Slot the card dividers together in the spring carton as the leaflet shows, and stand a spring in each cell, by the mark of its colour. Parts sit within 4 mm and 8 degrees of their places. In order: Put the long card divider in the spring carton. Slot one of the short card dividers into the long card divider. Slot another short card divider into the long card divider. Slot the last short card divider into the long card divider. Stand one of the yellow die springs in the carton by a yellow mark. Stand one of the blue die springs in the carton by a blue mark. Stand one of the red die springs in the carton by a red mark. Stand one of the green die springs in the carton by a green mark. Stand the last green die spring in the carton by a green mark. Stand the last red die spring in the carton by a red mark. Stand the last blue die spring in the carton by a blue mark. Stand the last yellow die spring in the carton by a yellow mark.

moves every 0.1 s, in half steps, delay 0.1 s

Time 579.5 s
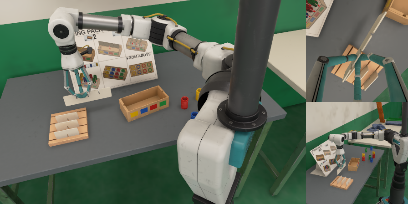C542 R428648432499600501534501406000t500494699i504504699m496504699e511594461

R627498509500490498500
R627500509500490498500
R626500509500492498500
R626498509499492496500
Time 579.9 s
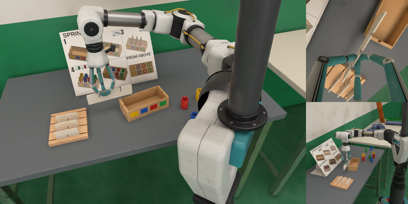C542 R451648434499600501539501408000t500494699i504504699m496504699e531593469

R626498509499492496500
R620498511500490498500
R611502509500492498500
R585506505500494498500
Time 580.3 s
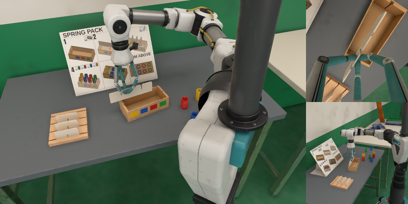C542 R472648437499600501544501410000t500494699i504504699m496504699e552594472

R556510503500496498500
R527508500
R510504498
R503500497500500498500
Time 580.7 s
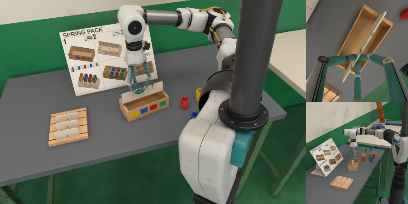C542 R480650438499600501546501411000t500494699i504504699m496504699e559594472

hold
hold
R499502496501500498500
R497506497503500497500
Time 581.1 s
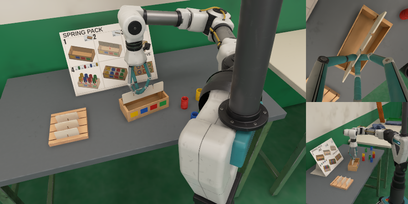C542 R480650438500600500546500411000t500494699i504504699m496504699e559594472

R497516497
R500522498
R501530498
R500532498
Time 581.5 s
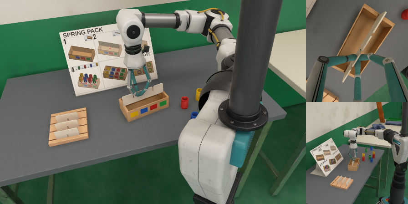C542 R480654438501600502546501411000t500494699i504504699m496504699e558596472

R499536496
R501536498
R501536498e512506499
R501534498
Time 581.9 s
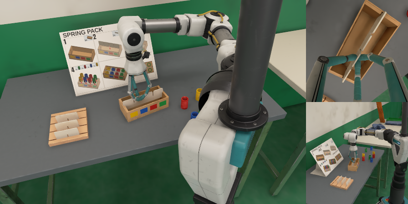C542 R480661438502600502546501411000t500494699i504504699m496504698e559598472

R499528496
R501522496
hold
hold
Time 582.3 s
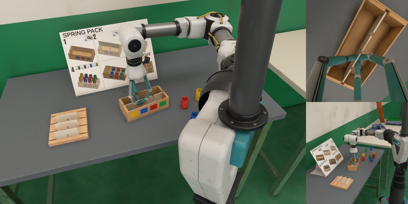C542 R480666438502600502546501411000t500494699i504504699m496504698e559599472

R500498498
hold
hold
hold
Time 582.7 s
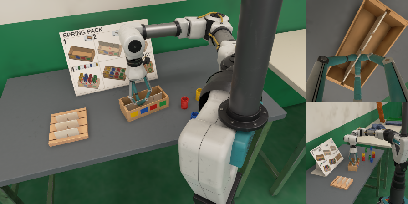C542 R480666438501600502546501411000t500493699i505505699m496505699e559599472

Rt500516494i482488491m518488491
Rt500505498i494496497m506496497
Rt500499500i501500500m499500500
Rt500499500i501500500m499500500
Rt500499500i501501500m499500500
Rt500498500i502501500m498501500
Rt500495500i505502500m495502500
Ri505502500m494502500
Ri504501500m496501501
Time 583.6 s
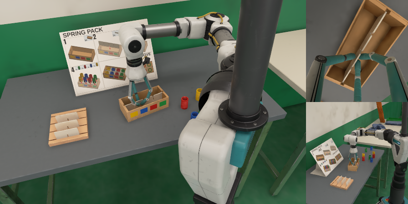C542 R480666438501600502546501411012t500487699i510507700m490507699e559599472

hold
R501494498m500499500
R501478498i500499500m500499500
R499458496500500502500
R490436494499500502500
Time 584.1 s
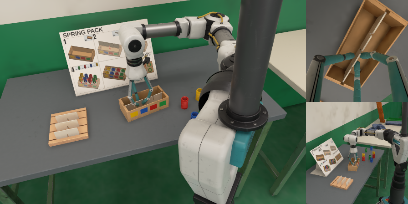C542 R480664438501600502546501411014t500486700i512507700m489507699e559598472

R479428490498502500500t500497500i502501500m497501500
R445442484498504500500t500496500i503502500m496502500
R410466476498506500500i503502500m497502500
R386486469498508500500
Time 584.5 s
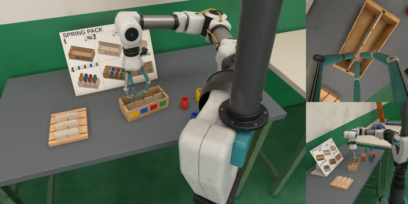C542 R474653436500600500544500410020t500483700i514508700m486508700e550596472

R379494467500510500500
R379498465500510502500e385496476
R379498465500510502500
R379498467500510502500
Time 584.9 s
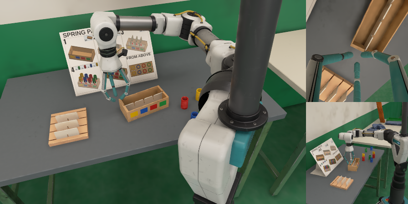C542 R452653431501600500539499408022t500482700i515509700m485509700e527595468

R379500467502508501500
R379500467502508501500
R379498467500508502500
R381498466500510502500
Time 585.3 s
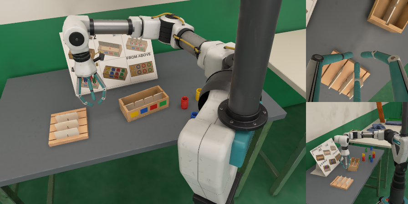C542 R430653425501600500534499406022t500482700i515509700m485509700e507594458

R381502466500510502500
R385506467503508503500
R397510471503508503500
R423514477
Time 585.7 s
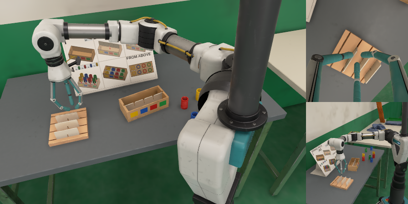C542 R408654419501600500528499404022t500482700i515509700m485509700e490593445

R449518485500504502500
R475512491
R491506496
hold
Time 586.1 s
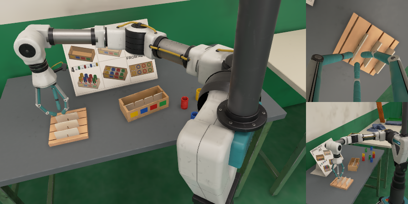C542 R399657417501600500526500403022t500482700i515509700m485509700e485594440

hold
hold
R502506500
R504512499
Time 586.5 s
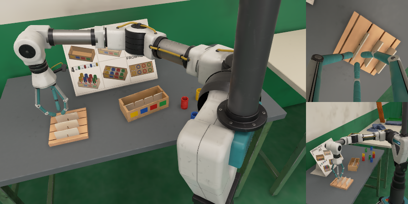C542 R399657417500600500526500403022t500482700i515509700m485509700e485594440

R504520499
R501524498
R501524498
R501520498
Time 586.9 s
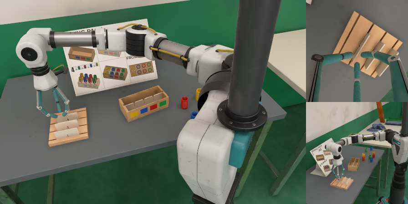C542 R399661417500600500526500403022t500482700i515509700m485509700e485596440

R501512498
hold
hold
Rt500503500i497498500m503498500
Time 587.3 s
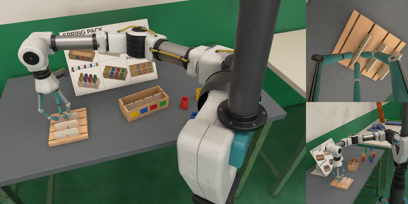C542 R399663417500600500526500403022t500482700i515509700m485509700e485597441

Rt500505500i495497500m505497500
Rt500505500
Rt500505500i495497500m505497500
Rt500505500i495497500m505497500
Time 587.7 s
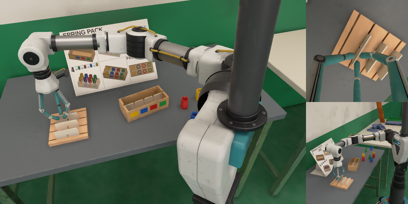C542 R399663417500600500526500403011t500488700i510506700m490506700e486597441

Rt500505500i495497500m505497500
Rt500501500i495497500m505497500
Rt500504499i495497498m505497498
Rt500512495i486491493m513491493
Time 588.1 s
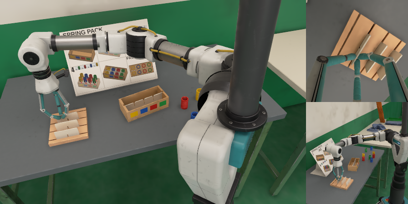C542 R400663417500600500526500403003t500490700i506504700m494504700e485597441

Rt500520491i478487488m521487488
Rt500521490i475485486m524485486
Rt500520492m524485487
hold
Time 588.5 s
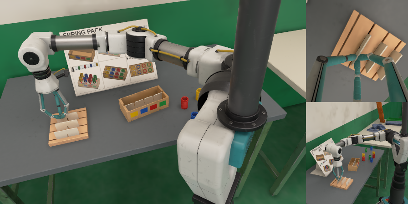C542 R399663417500600500526500403000t500493698i504503699m496503699e485597441

hold
R501478498
R503454497
R510424498500494502500
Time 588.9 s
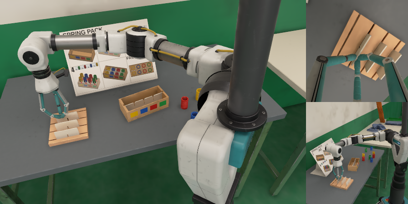C542 R400660417500600500526500403000t500493698i504503699m496503699e486595441

R521410501500486502500
R540424505500474500500
R555448506500464500500
R565476507500458498500
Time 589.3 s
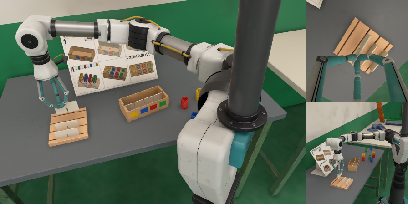C542 R405648418499600500539500408000t500493698i504503699m496503699e490590445

R568490509500456498500
R568496509500456498500
R568498509500456500500
R568498509500456500500
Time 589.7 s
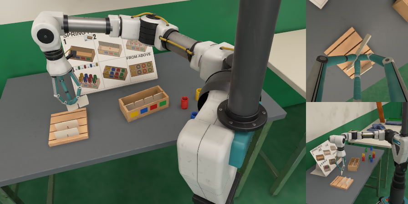C542 R417646420499600500563500422000t500493698i504503699m496503699e499590453

R568498509500456500500
R565498507501456498500
R565498507501456498500
R567498507500456498500
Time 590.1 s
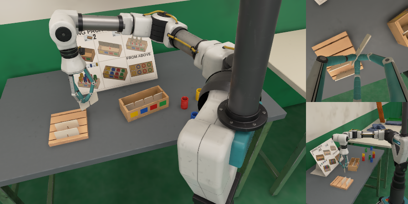C542 R429646423499600501582501442000t500493698i504503699m496503699e509591460

R568498509500456498500
R568498509500456498500
R568498509500456498500
R567498507500456500500
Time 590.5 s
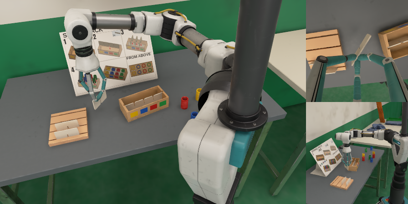C542 R442647425500600500594500467000t500493698i504503699m496503699e519592465

R568498509500456500500
R566498509500456500500
R566498509500456498500
R567498507500456498500
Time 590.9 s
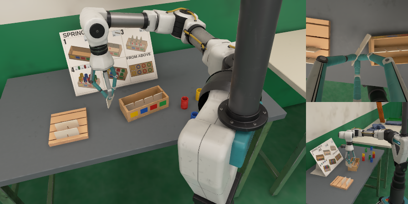C542 R453647427499600500600501494000t500493698i504503699m496503699e530593469

R567498507500456498500
R567496507500456498500
R566498509502456500500
R566498509502456500500
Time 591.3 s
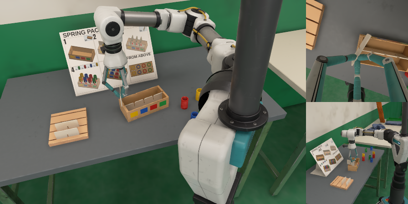C542 R466647429500600500598500522000t500493698i504503699m496503699e541593471

R565502507500458500500
R555506506500464498500
R542510504500474498500
R523508501500486498500
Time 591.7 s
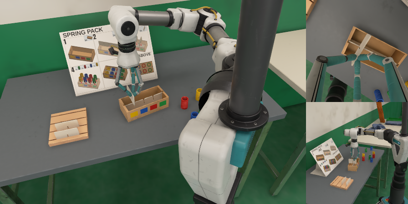C542 R476648431499600500590500544000t500493698i504503699m496503699e552594472

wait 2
R501498498
hold
R501498498
R500502498502498500500
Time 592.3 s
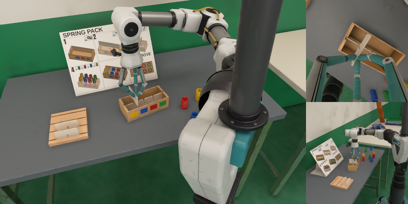C542 R477649431500600500589500546000t500493698i504503699m496503699e553594472

R500506498504498501500
R501512498504498501500
R501518496
R501526498
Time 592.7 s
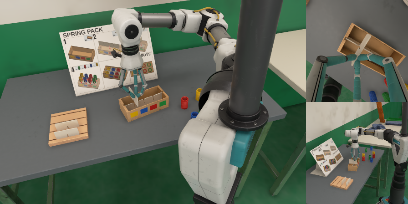C542 R477651431500600502588499547000t500493698i504503699m496503699e553595472

R500530498
R501530498
R501530496e510506500
R501530496
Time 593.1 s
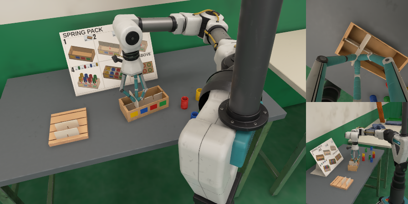C542 R477657431500600502588499547000t500493698i504503699m496503699e554597472

R499528496
R500524498
R500520498
hold
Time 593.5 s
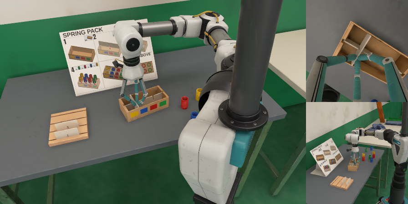C542 R477662431500600502588499547000t500493698i504503699m496503699e554598472

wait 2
Rt500515494i482489491m518489491
Rt500505498i494496497m506496497
R501498496t500499500i501500500m499500500
Rt500499500i501500500m499500500
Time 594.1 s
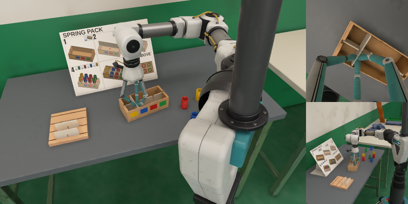C542 R477662431500600502588499547000t500492699i504504699m496504699e554598472

Rt500499500i501501500m499501500
Rt500498500i502501500m498501500
Rt500497500i502501500m498501500
hold
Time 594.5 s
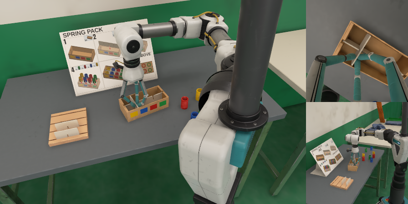C542 R477662431500600502588499547005t500489699i507505699m493505699e554598472

Rt500499500i503501500m497501500
Ri503501500m497501500
R501494498
R501480498i502500500
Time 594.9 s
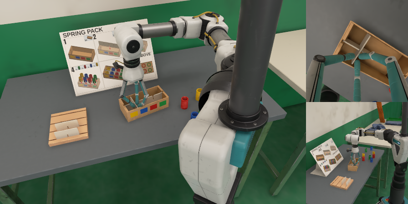C542 R477662431500600502588499547011t500487699i510506699m490506699e554598472

R497460497500498500500t500497500i504501500m496501500
R482448492498488500500t500495501i505502500m495502500
R462446486498478500500
R446462480498468499500
